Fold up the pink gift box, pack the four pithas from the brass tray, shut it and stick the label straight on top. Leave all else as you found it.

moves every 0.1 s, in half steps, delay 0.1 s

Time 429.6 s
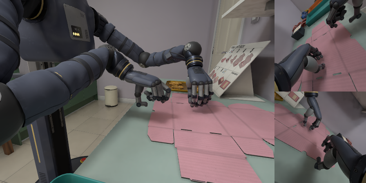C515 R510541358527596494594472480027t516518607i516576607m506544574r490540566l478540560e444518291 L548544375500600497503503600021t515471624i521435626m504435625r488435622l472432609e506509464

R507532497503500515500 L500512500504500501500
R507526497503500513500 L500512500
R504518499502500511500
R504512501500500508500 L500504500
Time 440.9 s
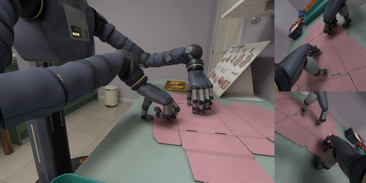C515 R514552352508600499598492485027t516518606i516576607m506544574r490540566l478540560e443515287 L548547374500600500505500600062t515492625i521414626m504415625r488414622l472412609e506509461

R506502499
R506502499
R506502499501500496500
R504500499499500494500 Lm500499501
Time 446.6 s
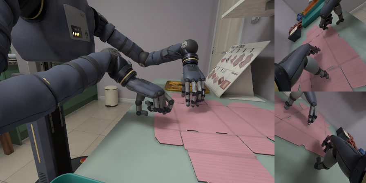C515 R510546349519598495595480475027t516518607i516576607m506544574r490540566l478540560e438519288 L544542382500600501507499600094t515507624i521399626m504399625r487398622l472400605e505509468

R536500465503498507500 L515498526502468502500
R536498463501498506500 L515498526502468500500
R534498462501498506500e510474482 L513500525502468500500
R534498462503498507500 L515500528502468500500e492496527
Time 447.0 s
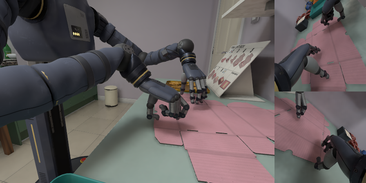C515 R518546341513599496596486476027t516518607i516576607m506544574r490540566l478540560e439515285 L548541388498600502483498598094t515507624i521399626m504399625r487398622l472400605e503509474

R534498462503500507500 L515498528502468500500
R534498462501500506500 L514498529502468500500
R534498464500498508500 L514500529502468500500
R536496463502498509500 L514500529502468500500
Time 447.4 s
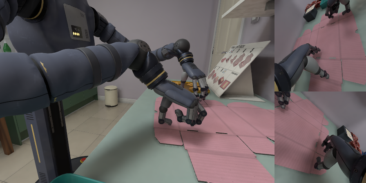C515 R525546333508600497597492477027t516518607i516576607m506544574r490540566l478540560e441510281 L551541395497600502459497591094t515507624i521399626m504399625r487398622l472400605e501509480

R536496463503500507500 L515500528502468502500
R534496464501500506500 L515500528502468502500
R534498466501498506500 L515500528502468500500
R534498464503498507500 L514500529502468500500
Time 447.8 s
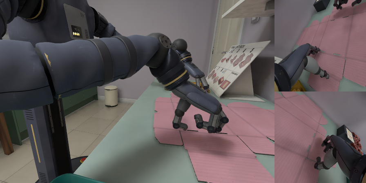C515 R533545325502600499597498478027t516518607i516576607m506544574r490540566l478540560e444506280 L554541401495600502438495579094t515507624i521399626m504399625r487398622l472400605e499509483

R534498464503498507500 L516498530502468500500
R536496465501498506500 L517498528502468500500
R536496465500500508500 L515498528502468500500
R536496463502500509500 L515500528502468502500
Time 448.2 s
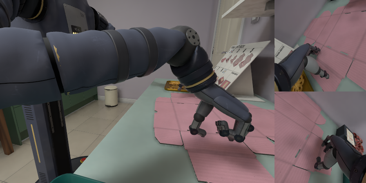C515 R540545317496600500598504479027t516518607i516576607m506544574r490540566l478540560e448504281 L558541407494600502421494561094t515507624i521399626m504399625r487398622l472400605e498510485

R536498463503498507500 L513500527502468502500
R536498465501498506500 L513500527504468501500
R534498464501500506500 L515498528504468501500
R532502466501500506500 L515498528502468500500
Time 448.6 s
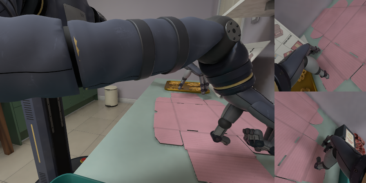C515 R548544309490599502597510480027t516518607i516576607m506544574r490540566l478540560e453501282 L561541413493600503409492540094t515507624i521399626m504399625r487398622l472400605e497510486

R528508471501498506500 L513502525502470500500
R521516480e517492508 L509510518502478500500
R511522488 L506516511502486500500
R503522495 L503520507
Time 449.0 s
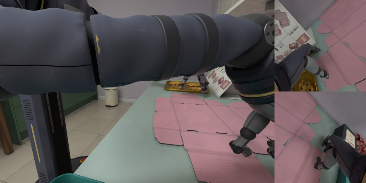C515 R553547303486599502597514481027t516518607i516576607m506544574r490540566l478540560e458499285 L563542418492600502403492521094t515507624i521399626m504399625r487398622l472400605e497511485

R500518498 L500520502
R500514500 L500516502500500500500
R498510500 L500510500
R498506500 L500506500
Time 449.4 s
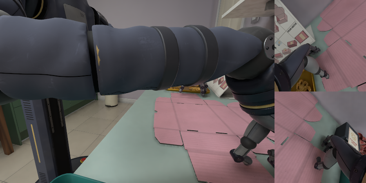C515 R553551303487599502597514481027t516518607i516576607m506544574r490540566l478540560e458500285 L564546418492600502402491519094t515507624i521399626m504399625r487398622l472400605e496512485

R498504500 L498504500
hold
L500502500
hold
hold
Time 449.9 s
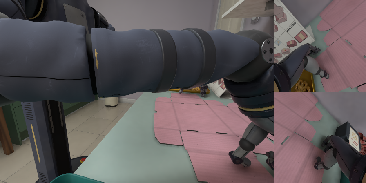C515 R553551303487599502597513481027t516518607i516576607m506544574r490540566l478540560e458501285 L564547418492600502402492519094t515507624i521399626m504399625r487398622l472400605e495513485

R493502503
R487502505500502500500 L498502502
R480502506i500500501 L494502501500502502500
R476502505502502502500 L493500503500504502500m500501500
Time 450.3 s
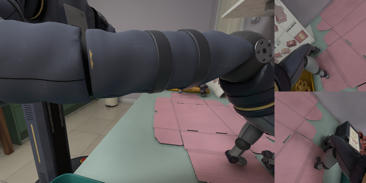C515 R551551303487599502597513480027t516518607i516576607m506544574r490540566l478540560e457501285 L563547418492600502402492520094t515507624i521399626m504398625r487398622l472400605e495513485

R474502507502504502500 L493500503
R472504507 L493500503500502500500
R472504507500502500500 L493500503500502500500
R472504507 L493500503500504500500
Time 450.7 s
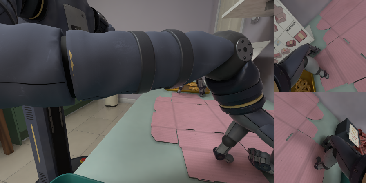C515 R546551305487599503597513478027t516518607i516577608m506544574r490540566l478540560e453502282 L562547419492600502403491522094t515507624i521399626m504398625r487398622l472400605e494513487

R470504506500502502500 L493500503
R470504506500504502500 L493500503500502500500
R470504506 L493500503500502500500
R472504507500502502500 L493500503
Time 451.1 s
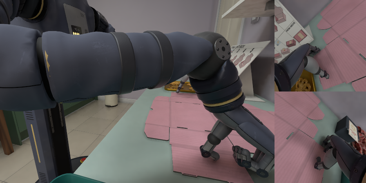C515 R540551306487599503596513476027t516518607i516577608m506544574r490540566l478540560e448502280 L560547420492600502403492524094t515507624i521399626m504399625r487398622l472400605e493513488

R474504505i499499501 L494500501500502500500i500500499
R479502504502502502500 L494500501500504500500
R485502503
R489504502 L496502501i500496498
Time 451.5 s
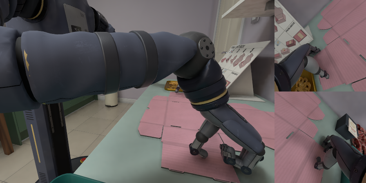C515 R535551307487599504596513475027t516518607i516576608m506544574r490540566l478540560e444502278 L559546420492600502404492526092t515507624i521402627m504399625r487398622l472400605e493512489

R494504501 Li500494498
Li500494497
Ri499500500 Li501495497
Li500497499
Li500498499 B499500500
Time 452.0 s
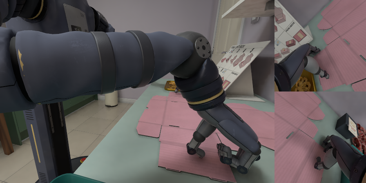C515 R534551308487599504596513475027t516518607i516576608m506544574r490540566l478540560e443502278 L559547420492600502404492526093t515507624i521401626m504399625r487398622l472400605e492513490

B492500500
L500500500 B478500500
Li501496499 B463500500
Li501495498m500503501 B451500500
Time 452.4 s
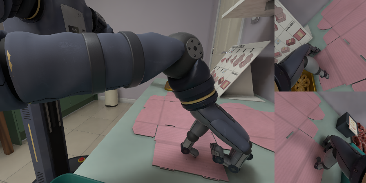C515 R529551309487599504596514475027t516518607i516576607m506544574r490540566l478540560e439502279 L554547421492600502404492526093t515507624i521402626m504397625r487398622l472400605e488512491

Li501495498 B445500500
Li500498498m500502501 B445500500
Li500497498 B450500500
Lm500499500 B459500500
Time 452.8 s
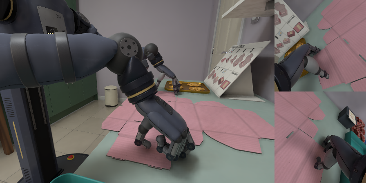C515 R505551314487599504596514475027t516518607i516576608m506544574r490540566l478540560e417503284 L530546427492600502404492526093t515507624i521400626m504400626r487398622l472400605e466513496

Li500496498 B471500500
Li500496497 B487500500
Li500495497
Ri500500499 Li500499499
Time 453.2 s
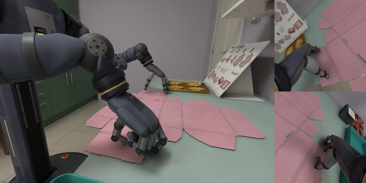C515 R495551317487599504596513475027t516518607i516576608m506544574r490540566l478540560e405503287 L519546429493600502404492526094t515507624i521398625m504398626r487398622l472400605e454513499

Li500501501
hold
Ri499502501 Li500502501
hold
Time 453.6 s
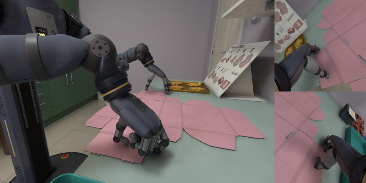C515 R495551317487599504596514475027t516518607i516576607m506544574r490540566l478540560e405503287 L520546429492600502404492526095t515507624i521398625m504398625r487398622l472400605e454513499

hold
Ri499502501 Li500501500
Lm500501500
R500500500 L500498500t500497500i500504500m500503500r500503500l500503502
R502490500 L502486498t500496500i500506500m500500499r500504500l500504502
R502480500 L503472496500502500500t500496500i500506500m500499500r500504500l500504502
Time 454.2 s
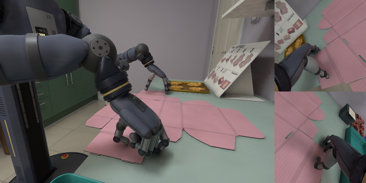C515 R495551317487599504596514475027t516518607i516576607m506544574r490540566l478540560e405503287 L520546429492600502404492526092t515507625i521400625m504399625r487399622l472401605e454512499

R500468502500500498500 L499468487500512500500t500496500i500504500r500504500
R494464507499500496500i500499500 L494474478498522498500t500499500i500501500m500501500r500504500
R485472521498500491500 L489488473498530498500t500492501i500505501m500505500
R477486534497500487500 L486498471498534500500t500499500i500501500m500502500
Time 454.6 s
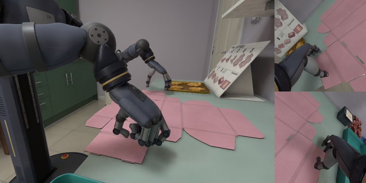C515 R495546317488599504596512475028t516518607i516577608m506544574r490540566l478540560e405501286 L520541426493600503406492534085t515502625i521406625m504399625r488404622l472405607e456511498

R471494543497500485500 L486502469498534500500t500499499m500506500
R468496545495500485500 L488502467498534500500t500495500i500503500m500503500
R466496544495502485500 L488502467498536500500t501480500i500511500m500507500
R466498544497502485500 L488500467496536499500t500501500i500499500m500502500
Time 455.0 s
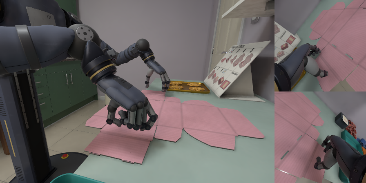C515 R490543326499600500597501474027t516518607i516576608m506544574r490540566l478540560e401503285 L517541420494600503418493557077t515498624i521408625m504405625r488406622l472405607e457510497

R468500545497500485500 L486500467496534497500
R468500545495500485500 L486500467498534498500
R468498545495500485500 L486500467498534500500
R469498543497500485500 L489500465498534500500t500502500
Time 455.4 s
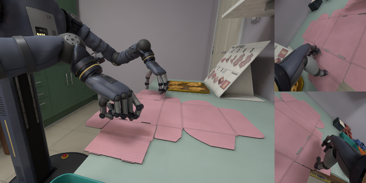C515 R483543335511599497596489474027t516518607i516576608m506544574r490540566l478540560e397507286 L514541412496600503436495577076t515498625i521408626m504407625r488406622l472405607e459510495

R468498545497500485500e494518511 L488500467498534500500
R468498545495500485500 L488500469498534500500
R468498546495500485500 L486500469498534500500
R468498546497500485500 L488500469498534498500
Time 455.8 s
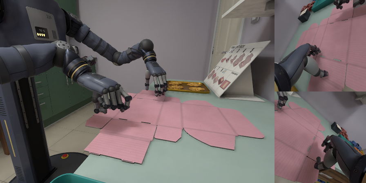C515 R477542345523597494594476474027t516518607i516576608m506544574r490540566l478540560e395512289 L512541405497600503458496591078t515500625i521407625m504407625r488406622l472405607e462509491

R468498545497500485500 L488500467498536498500
R469498543495502485500 L486502467498536500500
R471500543495502485500 L488500467498534500500
R469506543497500487500 L488500469498534500500
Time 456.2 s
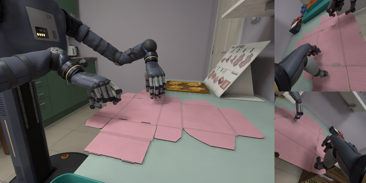C515 R471541355534594491590465474027t516518607i516576608m506544574r490540566l478540560e394519295 L509541398499600502484498599078t515500625i521407625m504407625r488406622l472405607e464508485

R469514541496500489500e493526525 L488502467498534500500
R470520537496500489500 L488504467498534500500
R476528530498500491500 L489510473498528500500
R483536523499500494500 L491514482498522498500
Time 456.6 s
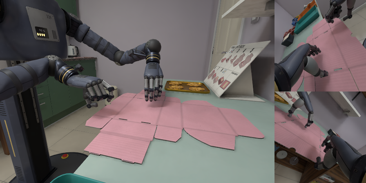C515 R464544364543590488586456475027t516518607i516576608m506544574r490540566l478540560e392525301 L506542391500600501510499599078t515500625i521407625m504407625r488406622l472405607e467507477

R495542513 L496520489498512498500
R507540504 L497524495500504500500
R520528494 L498522500
R528514492e515492495 L500518500
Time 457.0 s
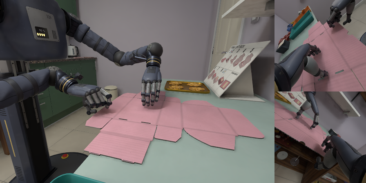C515 R463552367545588487585453476027t516518607i516576608m506544574r490540566l478540560e389528304 L505546388501600500521500598078t515500625i521407625m504407625r488406622l472405607e467509474

R526504491 L500512500
R520500494 L500514502
R513500497
Li500499500m500499501
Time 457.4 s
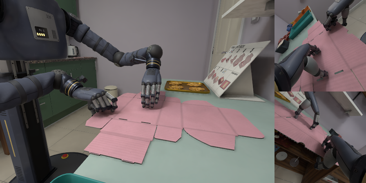C515 R468554365545588487585453476027t516518607i516576608m506544574r490540566l478540560e391527303 L505547388501600499521500598078t515500625i521407625m504407625r488406622l472405607e467509474

hold
hold
R502492498
R502482498
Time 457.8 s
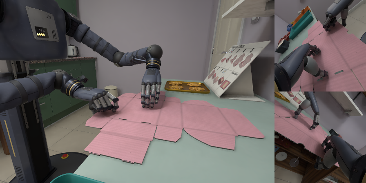C515 R469554365545588487585453476027t516518607i516576608m506544574r490540566l478540560e392527303 L505547388501600499521500598078t515500625i521407625m504408625r488406622l472405607e467509474

R502478498500500502500 Lm499498502
R504478501501500504500
R506474499501500506500
R509470498501500506500t500500499 Lt500499499m499497501
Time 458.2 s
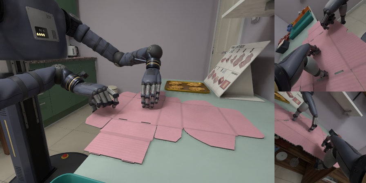C515 R469549365543589488586455475028t516517607i516576608m506544574r490540566l478540560e393526303 L505547388501600499521501598078t515500625i521407625m504408625r488406622l472405607e467509474

R511466496503500505500
R515464495503500505500
R520468494503500507500t500502498e529488498 Lm499496501
R524470495502500509500
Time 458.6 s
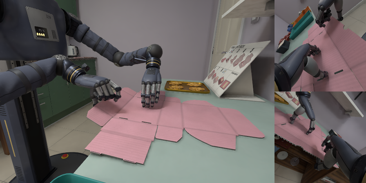C515 R471542364540591489587458475029t516516607i516576608m506544574r490540566l478540560e396525303 L505547388501600499521501598079t515500624i521406625m504407625r488406622l472405607e467509474

R528472493500500508500 Lt501499501i500501500m500497501
R532474492501500506500 L500518502
R534480493503500507500
R534484493503500507500 Lm501497501
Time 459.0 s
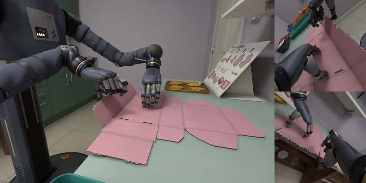C515 R477537362536593490589463475028t516517607i516576608m506544574r490540566l478540560e402522303 L505547388501600499521501598078t515499624i521407625m503407625r488406622l472405607e467509474

R534488493503500507500
R534494493503500507500t500502498 Lt499500500
R530496492501500506500 Lt499501500
R526498493e518488500
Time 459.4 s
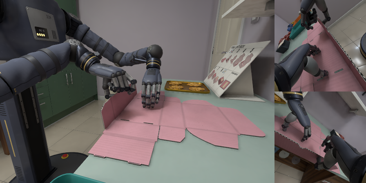C515 R483535361531595492591468474027t516518606i516576608m506544574r490540566l478540560e406521303 L505547388501600499520501598077t516498625i521407625m503406625r488406622l472405607e467509474

R522502494502502502500 Lm502498501
R515504495502502502500t500500499 Lt499502500m502499501
R509504498
R506504499500500502500
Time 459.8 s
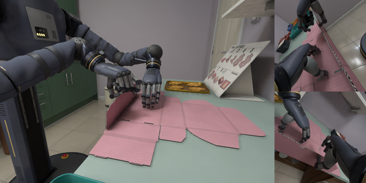C515 R486535360530595492592469474026t516519606i516576608m506544574r490540566l478540560e409519303 L505547388501600499520501598078t515498625i521407625m503405626r488406622l472405607e467509474

Lt499502499
Rt501499500 Lm502500500
R502504498500500500500 Lt499503499
R497504495499494496500 Lm503500500
R491506494498490491500
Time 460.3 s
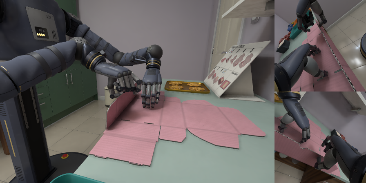C515 R487535360529595492592470474027t516518606i516576608m506544574r490540566l478540560e409519303 L505547387501600499520501598078t515499624i521407625m504405625r488406622l472405607e467509474

R483508503 Lm502501501
R479510514
R477512524 Lt499502500
R477514530t499499500 Lm501501501
